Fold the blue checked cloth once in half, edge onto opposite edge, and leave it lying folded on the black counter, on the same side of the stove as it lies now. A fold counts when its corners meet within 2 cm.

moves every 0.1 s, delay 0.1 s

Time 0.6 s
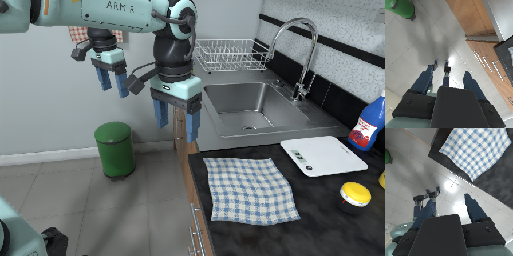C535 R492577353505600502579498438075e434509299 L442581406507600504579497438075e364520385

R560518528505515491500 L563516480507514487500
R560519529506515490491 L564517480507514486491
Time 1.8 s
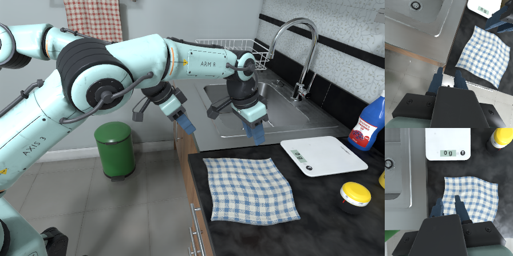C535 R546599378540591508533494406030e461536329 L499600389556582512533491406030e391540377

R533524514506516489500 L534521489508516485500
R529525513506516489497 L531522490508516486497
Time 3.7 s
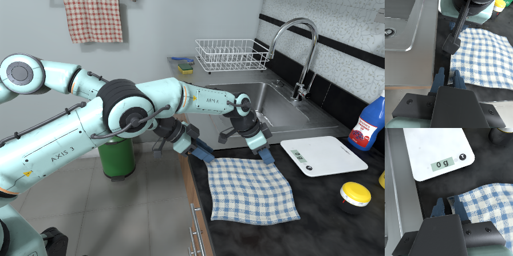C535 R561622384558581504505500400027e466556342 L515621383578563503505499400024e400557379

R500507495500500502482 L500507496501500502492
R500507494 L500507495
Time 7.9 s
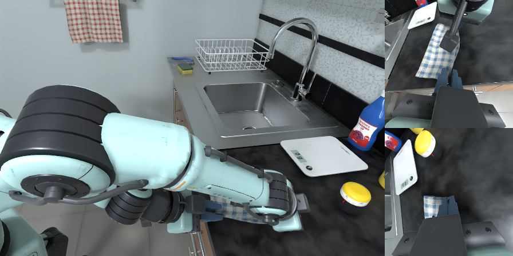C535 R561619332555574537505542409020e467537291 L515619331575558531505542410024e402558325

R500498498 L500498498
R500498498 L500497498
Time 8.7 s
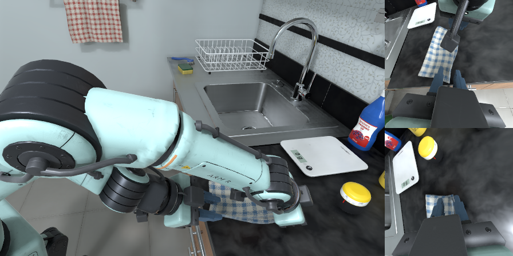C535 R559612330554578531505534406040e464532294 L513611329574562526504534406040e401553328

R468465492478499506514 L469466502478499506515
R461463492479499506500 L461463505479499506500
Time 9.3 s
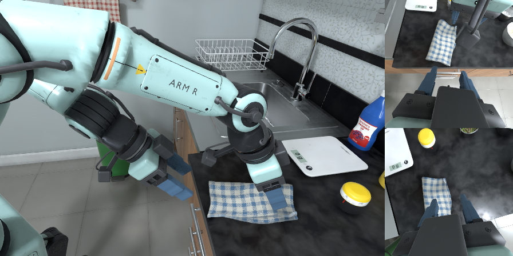C535 R540593327546589504505502400056e448517302 L495593332567574505505502400056e388528347

R488492499499500501500
hold
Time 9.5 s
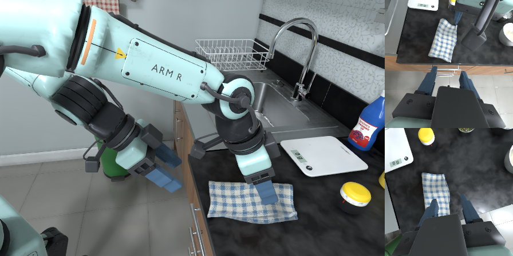C535 R536590326546589503504501400056e443514301 L491590333567574503505500400056e384523350

hold
hold
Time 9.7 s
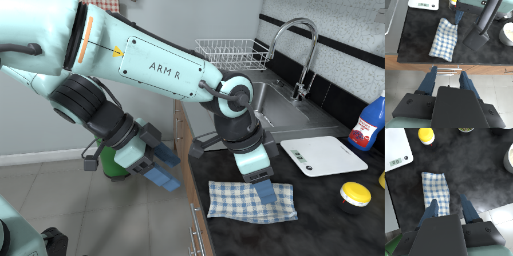C535 R536590326546589502505500400056e443513300 L490590333567574503505500400056e383523350

R510505505501500501492
R522510510503499503475
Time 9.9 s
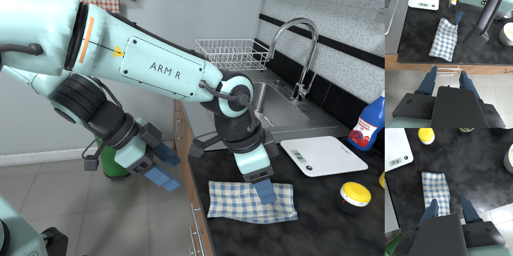C535 R536590326545589502505500400056e443513300 L490590333567575503505500400056e383523350

R537519516505499504500
R546524519508499506460e548538511
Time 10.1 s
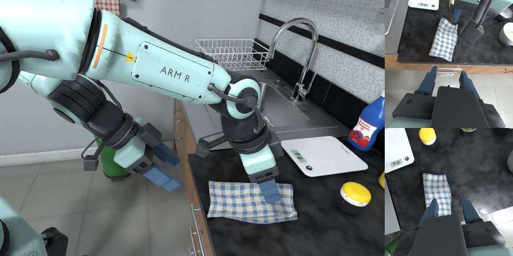C535 R540592328544590504505502400056e445515302 L490590333567575503505500400056e383523350

R550530520510499507460
R549534518512499508474
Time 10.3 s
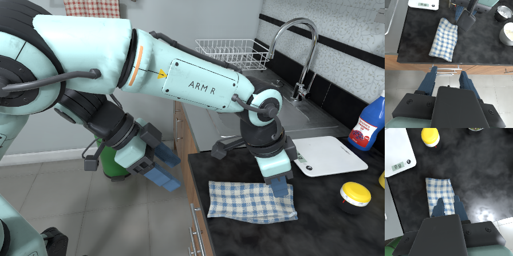C535 R548596332540591508506507400015e453521304 L490590333567575503505500400056e383523350

R544541514513499509500
R537544510514498509500
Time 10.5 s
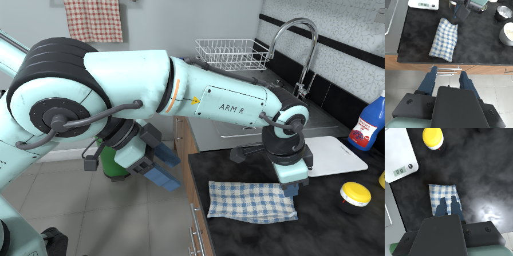C535 R556602335536592515505514401000e462530305 L490590333567575503505500400056e383523350

R525541504511499507500
R515532498
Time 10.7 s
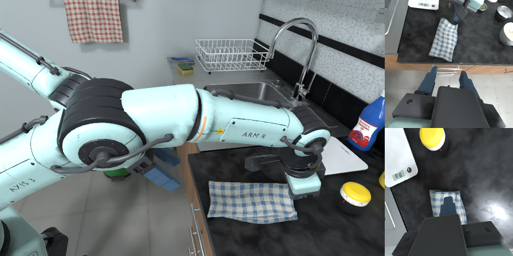C535 R562610337530593523505522403000e471541306 L490590333567575503505500400056e383523350

R506521495
R502513494
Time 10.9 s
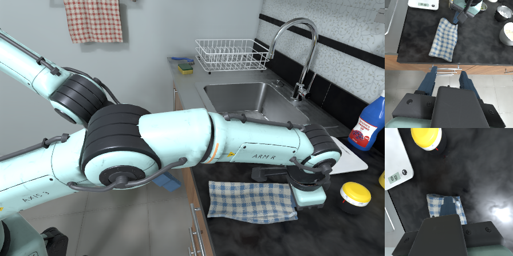C535 R564615336528593526505525403000e475549306 L491590333567575503505500400056e383523350

R500509493
R500507492
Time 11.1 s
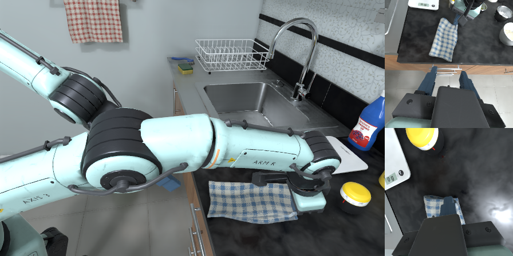C535 R564617335528592526505525403000e476551305 L490590333567575503505500400056e383523350

R501506491500500500500
R501506492
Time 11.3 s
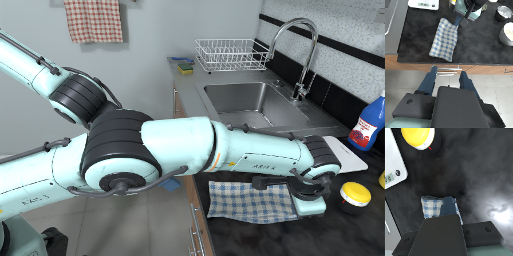C535 R565619334528592526505526403000e476551304 L490590333567575503505500400056e383523350

R500507494
R500507496
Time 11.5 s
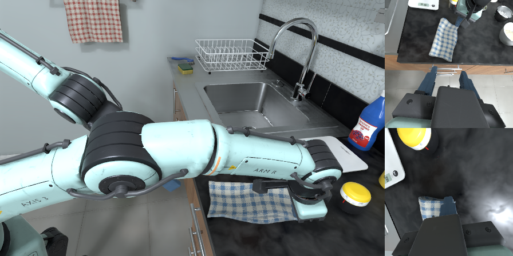C535 R565620332528592526505526403000e476551304 L490590333567575503505500400056e383523350

R500506497
R500504499
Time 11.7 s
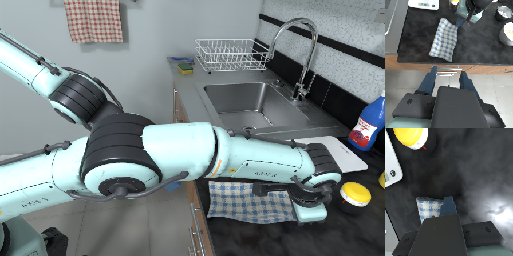C535 R565621332528592526505526403000e476551303 L490590333567575503505500400056e383523350

R500503499
hold
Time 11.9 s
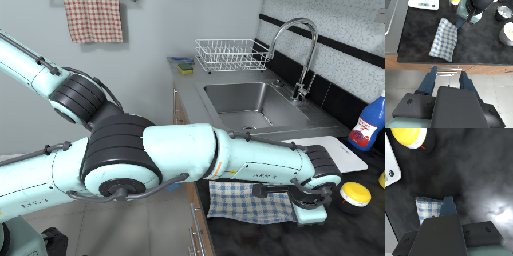C535 R565621331528592526505526403000e476552303 L490590333567575503505500400056e383523350

hold
hold
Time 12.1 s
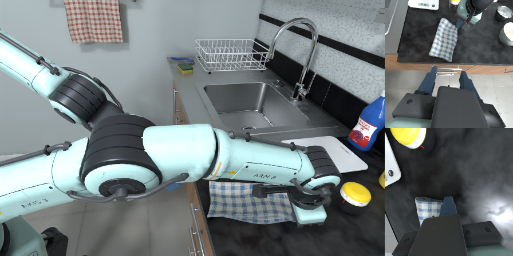C535 R565622331528592526505526403000e476552303 L490590333567575503505500400056e383523350

R500493500
R498485499498500499520
R492470498494500495500
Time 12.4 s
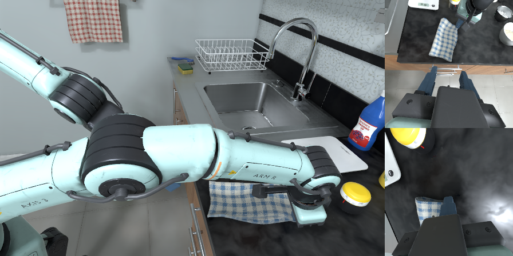C535 R565621331528592526505526403000e476552303 L490590333567575503505500400056e383523350

R484459496489501492538
R474451495486501489500
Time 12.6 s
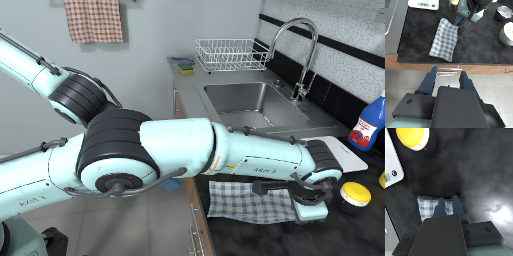C535 R564618331529593524505523403020e475548303 L491590333567575503505500400056e383523350

R466452493485502489507
R460456493487501491500
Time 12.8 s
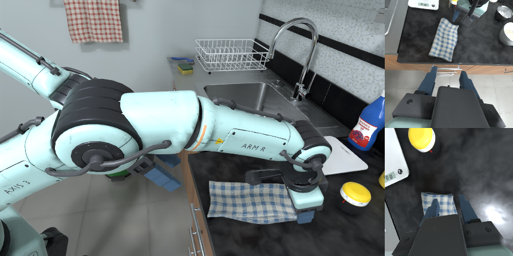C535 R560609330535592516506515401050e469538304 L490590333567575503505500400056e383523350

R458460493489501493500
R460467494493501496500
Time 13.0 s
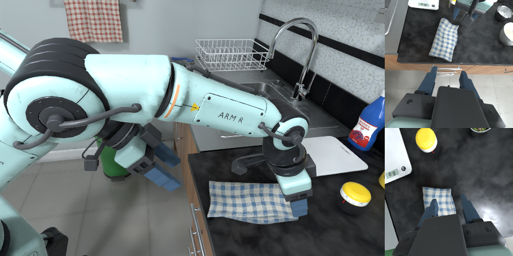C535 R554602329541591508506507400056e460528305 L490590333567575503505500400056e383523350

R466474495496500497500
R478485497498500499500
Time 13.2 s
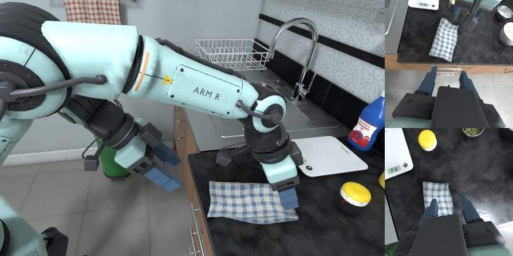C535 R547595328545589504506501400056e453520304 L490590333567575503505500400056e383523350

hold
hold
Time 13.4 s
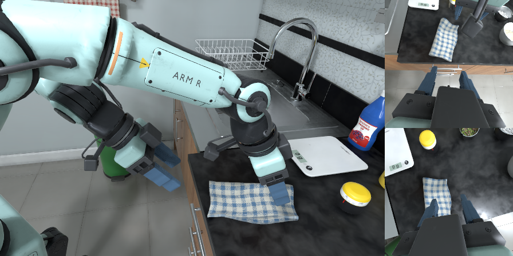C535 R542592327546589503506500400056e448517302 L490590333567575503505500400056e383523350

hold
hold
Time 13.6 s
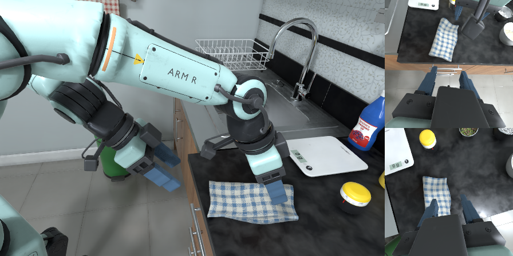C535 R541591327546589502505500400056e447516302 L490590333567575503505500400056e383523350

hold
hold
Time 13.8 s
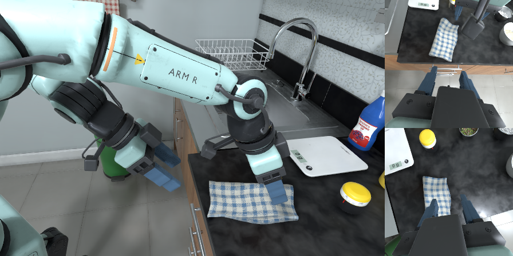C535 R541591327546589502506500400056e447516302 L490590333567575503505500400056e383523350

R500500500
hold
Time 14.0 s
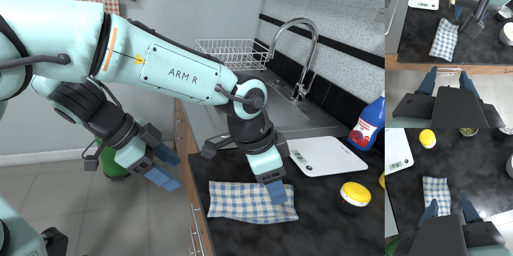C535 R541591327546589502506500400056e447516302 L490590333567575503505500400056e383523350

hold
hold
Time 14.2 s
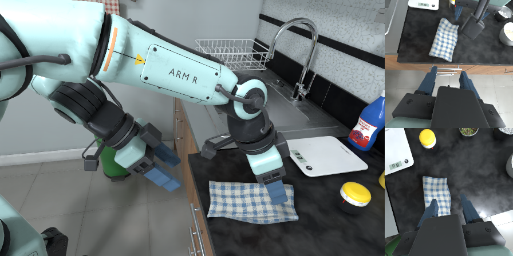C535 R541592327545589502506500400056e447516302 L490590333567575503505500400056e383523350

hold
hold
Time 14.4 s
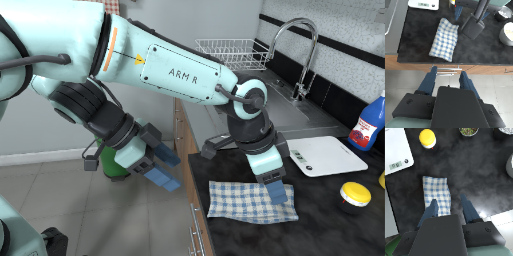C535 R541591327545589502506500400056e447516302 L490590333567575503505500400056e383523350

done
